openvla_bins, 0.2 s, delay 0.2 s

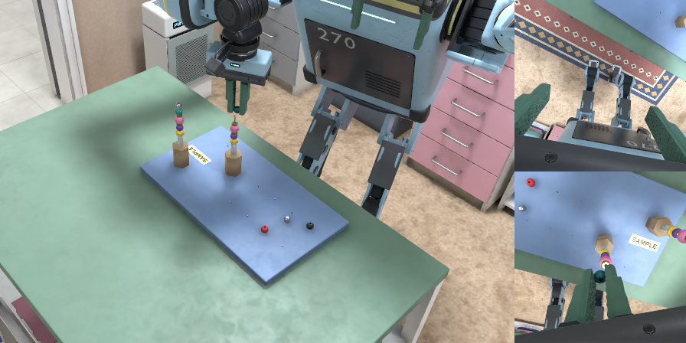R -39 -126 1118, -6 74 67, -96 -22 17, 13. L 233 -252 1041, -6 74 67, -85 -39 35, 110. Base. Camera 854, 6 -74 -67

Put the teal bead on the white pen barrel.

128 128 128 128 128 128 0 128 128 128 128 128 128 255 128 128 128
